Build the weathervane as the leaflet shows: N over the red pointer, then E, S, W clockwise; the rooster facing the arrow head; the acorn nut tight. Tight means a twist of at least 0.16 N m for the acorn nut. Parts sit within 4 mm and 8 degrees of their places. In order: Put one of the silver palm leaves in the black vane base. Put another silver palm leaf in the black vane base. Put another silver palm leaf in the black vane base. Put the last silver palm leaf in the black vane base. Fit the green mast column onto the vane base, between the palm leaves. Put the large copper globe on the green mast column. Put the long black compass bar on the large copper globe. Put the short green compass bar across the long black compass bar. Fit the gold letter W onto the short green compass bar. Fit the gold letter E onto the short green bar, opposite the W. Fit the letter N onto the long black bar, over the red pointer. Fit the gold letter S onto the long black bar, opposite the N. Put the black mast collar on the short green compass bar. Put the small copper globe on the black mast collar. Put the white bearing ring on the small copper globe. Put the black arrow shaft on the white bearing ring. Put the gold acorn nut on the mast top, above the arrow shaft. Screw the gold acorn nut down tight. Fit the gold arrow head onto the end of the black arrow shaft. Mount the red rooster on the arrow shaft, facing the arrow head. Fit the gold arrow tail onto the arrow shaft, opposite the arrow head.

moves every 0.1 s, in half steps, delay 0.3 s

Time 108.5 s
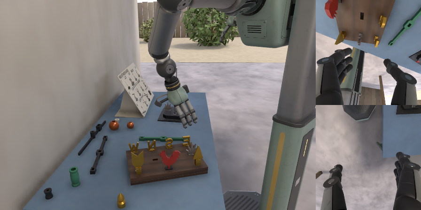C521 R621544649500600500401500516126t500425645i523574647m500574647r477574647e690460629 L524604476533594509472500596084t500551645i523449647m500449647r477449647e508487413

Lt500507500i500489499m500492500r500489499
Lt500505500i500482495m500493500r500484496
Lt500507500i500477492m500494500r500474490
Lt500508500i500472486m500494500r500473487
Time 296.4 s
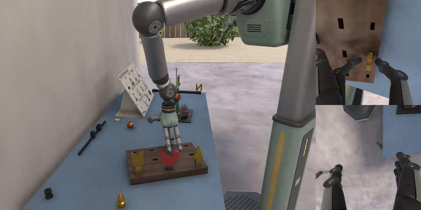C521 R621544649500600500401500516126t500425645i523574647m500574647r477574647e690459629 L507636481501600494480506598027t500523645i523399631m500479647r477400631e491504441

Lt500494500m500505500
Lt500494500m500506500
Lt500494500m500506500
Lt500494500m500506500
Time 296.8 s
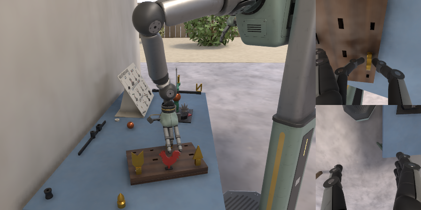C521 R621544649500600500401500516126t500425645i523574647m500574647r477574647e690459629 L507636481501600494480506598015t500517645i523400632m500484647r477400631e491504441

Lt500498499m500502499
Lt500493497i500499499m500511495r500499499
Lt500487494i500502501m500520490r500502501
Lt500483491i500505504m500526486r500505504
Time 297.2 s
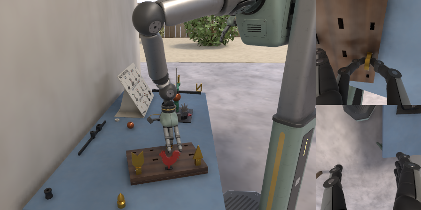C521 R621544649500600500401500516126t500425645i523574647m500574647r477574647e690459629 L507636481501600494480506598007t500513646i523400632m500488648r477400631e491504441

Li500506504r500506505
Lt500483492i500504503r500505503
Li500503502r500503502
Lr500502502
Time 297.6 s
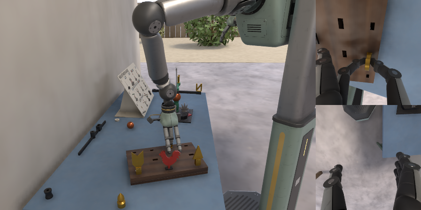C521 R621544649500600500401500516126t500425645i523574647m500574647r477574647e690459629 L507636481501600494480506598004t500511645i523407637m500489646r477407637e491504441

Lr500506503
Lr500504502
L501496498i500498499r500501500
L501490498
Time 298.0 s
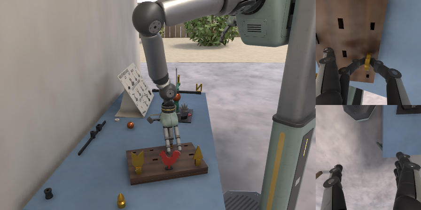C521 R621544649500600500401500516126t500425645i523574647m500574647r477574647e690459629 L507636481501600494480506598004t500511645i523413641m500489646r477411640e491504441

L500478500
L500466500
L499454504
L498442508
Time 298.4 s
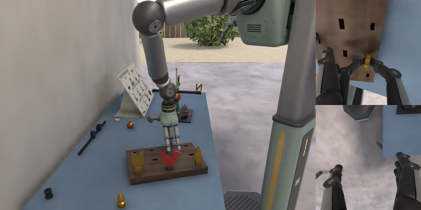C521 R621544649500600500401500516126t500425645i523574647m500574647r477574647e690459629 L507634481501600494480506598004t500511645i523412641m500489646r477417644e491503440

L493436521500502500500
L486442544500506500500
L479450562500506500500
L476454570498508499500
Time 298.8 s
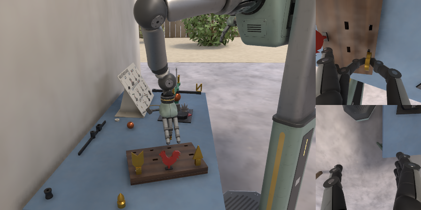C521 R621544649500600500401500517126t500425645i523574647m500574647r477574647e690459629 L506622484501600494481506598004t500511645i523411640m500489646r477417644e493498435

L476456572498508499500
L475456574500508500500
L476458572500508500500e477490562
L477460573500508500500
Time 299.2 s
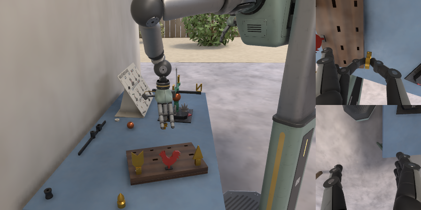C521 R621544649500600500401500516126t500425645i523574647m500574647r477574647e690459629 L501612499501600494487506599004t500511645i523411640m500489646r477417644e489498443

L480462578500508500500
L481468576497508501500
L481468580497508501500
L485468581498508499500
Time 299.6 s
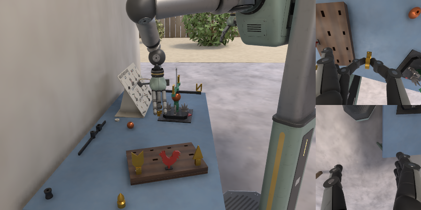C521 R621544649500600500401500516126t500425645i523574647m500574647r477574647e690459629 L495603515501600494493506600004t500511645i523411640m500489646r477417644e484496456

L490472581498510499500e493486584
L493474582497510501500e497472591
L495474584497510501500e503468599
L494476586497508501500e508466601
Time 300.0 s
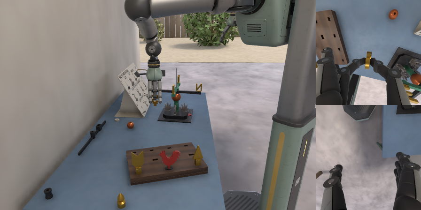C521 R621544649500600500401500516126t500425645i523574647m500574647r477574647e690459629 L492597533500600492499508600004t500511645i523411640m500489646r477417644e482494474

L492478586497508501500e515468599
L488478584497510501500e522468597
L488478584499510502500e528474592
L491482583499510502500e533486590
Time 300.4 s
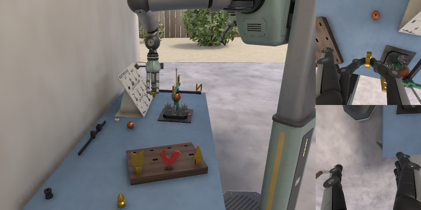C521 R621545649500600500401500517126t500425645i523574647m500574647r477574647e690460629 L490592552499599490506510599004t500511645i523411640m500489646r477417644e483487495

L496486587500508500500e539500590
Re494500500 L502492587500508500500
L507498584499508502500
L511498585499508502500
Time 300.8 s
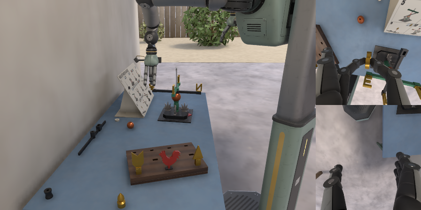C521 R621544649500600500401500516126t500425645i523574647m500574647r477574647e690460629 L488588572498599489513511598004t500511645i523411640m500489646r477417644e490483514

L514510576500508500500
L512512569502506501500
L508522549502504501500
L503532524
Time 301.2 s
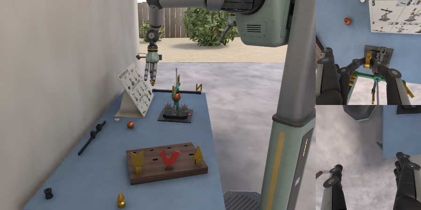C521 R621545649500600500401500517126t500425645i523574647m500574647r477574647e690459628 L490589591497599488519512597004t500511645i523411640m500489646r477417644e502486533

L501534504
L499524496
L499510496
hold
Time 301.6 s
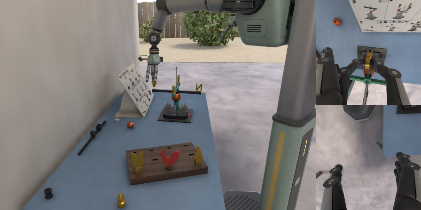C521 R621545649500600500401500517126t500425645i523574647m500574647r477574647e690459628 L491595598497599488521512597004t500511645i523411640m500489646r477417644e510492541

L501498496
hold
hold
hold
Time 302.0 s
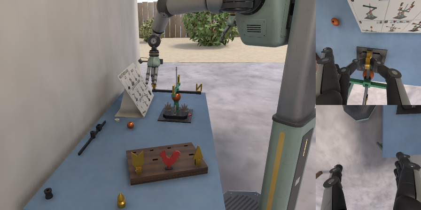C521 R621544649500600500401500516126t500425645i523574647m500574647r477574647e690459628 L491597598497599488521512597004t500511645i523411640m500489646r477417644e510493541

hold
L500498492
hold
L500498494
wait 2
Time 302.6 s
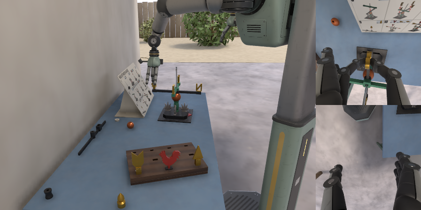C521 R621544649500600500401500516126t500425645i523574647m500574647r477574647e690459628 L491597597497599489521512597004t500511645i523411640m500489646r477417644e509493540

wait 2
L501496496501500498500
L501498498503500497500
L499498497503500497500
L501500496
L501502496501500498500
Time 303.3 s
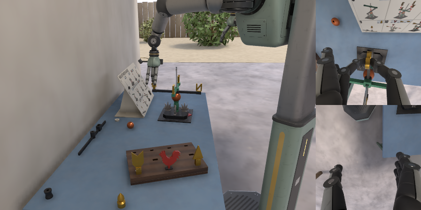C521 R621544649500600500401500516126t500425645i523574647m500574647r477574647e690459628 L491597598498599489521511597004t500511645i523411640m500489646r477417644e509493540

hold
L501502496
L501504496
hold
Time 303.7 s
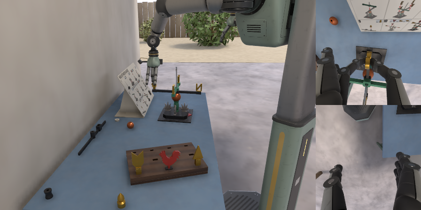C521 R621544649500600500401500516126t500425645i523574647m500574647r477574647e690459628 L491598598499599490521510597004t500511645i523411640m500489646r477417644e509493540

L499504496
L501506496
L501508496
L501508496
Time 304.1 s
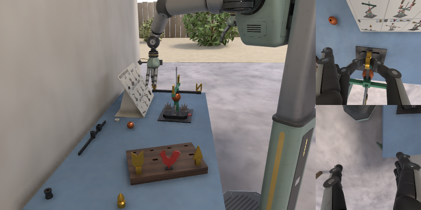C521 R621544649500600500401500516126t500425645i523574647m500574647r477574647e690459628 L491598598499599490521510597004t500511645i523411640m500489646r477417644e509494540

L501508496
L499506496
L500504494
L502502494
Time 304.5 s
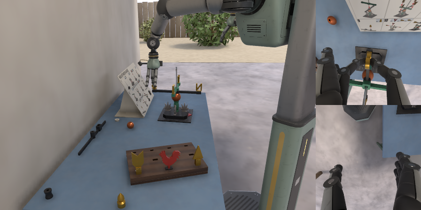C521 R621544649500600500401500516126t500425645i523574647m500574647r477574647e690459628 L491601598499599490521510597004t500511645i523411640m500489646r477417644e510496540

L501502496
hold
hold
hold
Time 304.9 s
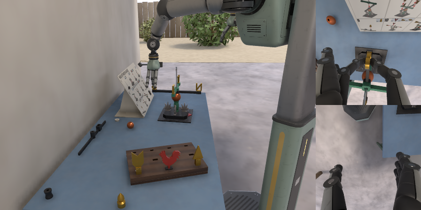C521 R621544649500600500401500516126t500425645i523574647m500574647r477574647e690459628 L491602598499599490521510597004t500511645i523411640m500489646r477417644e510496540

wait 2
Lt500487494m500523488r500495497
Lt500494498m500510496r500498499
Lt500501500m500500501r500501500
Lm500499500r500501501
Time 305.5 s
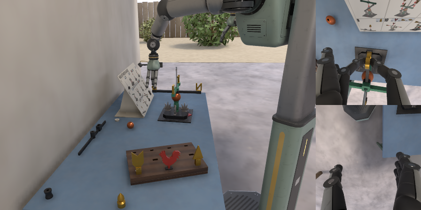C521 R621544649500600500401500516126t500425645i523574647m500574647r477574647e690459628 L491602598499599490521510597004t500511645i523411640m500489646r477416643e510497541

Lt500501500
Lm500500499
Lt500503499i500497498m500498499r500497498
Lt500507499i500495496m500494499r500493496
Lt500511500i500491493m500490500r500489493
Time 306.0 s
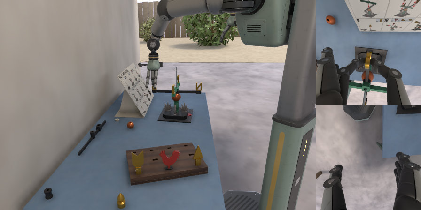C521 R621544649500600500401500516126t500425645i523574647m500574647r477574647e690459628 L491602598499599490521510597008t500513645i523411640m500487647r477416643e510497541

Lt500512500i500492494m500489500r500487490
Lr500489492
Lt500505500i500495496m500496500
Li500496496r500493494
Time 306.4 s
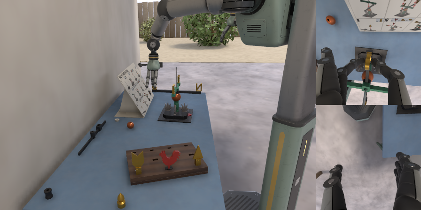C521 R621544649500600500401500516126t500425645i523574647m500574647r477574647e690459628 L491602598499599490521510597022t500520645i523408638m500480646r477408638e510497541

Li500496496
Li500496496
hold
Lr500499499
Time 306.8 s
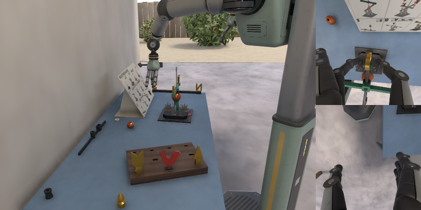C521 R621544649500600500401500516126t500425645i523574647m500574647r477574647e690459628 L491602598499599490521510597034t500526645i523402633m500475646r477399631e510497541

Li500499499
L500492494
L499482496t500501500
L499466496502500501500
L500450494504500499500t500502500m500498500
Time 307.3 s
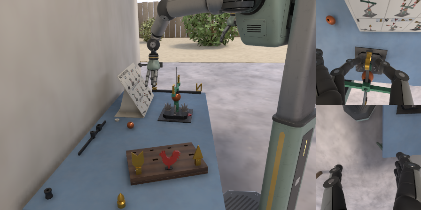C521 R621544649500600500401500516126t500425645i523574647m500574647r477574647e690459628 L491602598499599490521510597034t500527645i523398629m500475646r477398629e510496540

L493438481504500499500
L483432466506498502500
L474450444505496506500t500501500
L467476425501496509500t500502500m500499500
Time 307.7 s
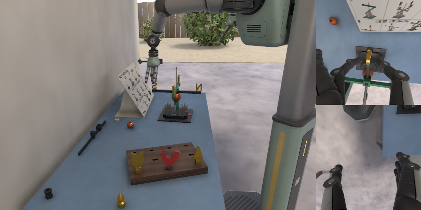C521 R621545649500600500401500516126t500425645i523574647m500574647r477574647e690459628 L490594597499600492521508597036t500528645i523398629m500474646r477397629e504489535

L463490415499496510500
L463492415499496510500m500499500
L460492414501496511500m500499500
L460494414501496511500t500501500m500498500
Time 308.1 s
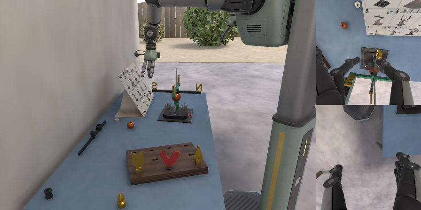C521 R621544649500600500401500516126t500425645i523574647m500574647r477574647e690459628 L484585585494600494518507598039t500529645i523398629m500473646r477397629e493482520

L460494414499496510500t500501500
L460492414499496510500
L461494417499496510500t500501500m500499500
L459494416501496511500t500502500m500499500
